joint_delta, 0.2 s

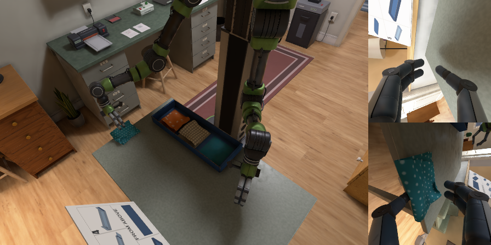R joints 13 31 58 20 -92 -100, 644 -169 34, 4 86 -51, 2 51 86, 58, tips 0 -38 146, 12 37 146, -12 37 147. L joints 37 1 116 5 -91 -12, 532 535 124, 83 37 -42, -38 -17 -91, 22, tips 0 20 146, 12 -19 147, -12 -19 147. Torso joints 623. Base. Camera 848 657 950, -39 -51 -77, -74 67 -7

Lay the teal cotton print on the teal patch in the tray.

R500499515501486504501t500500499i500500500m500500500 L500500500500500500501t500501500i500499500m500500500 B500500500
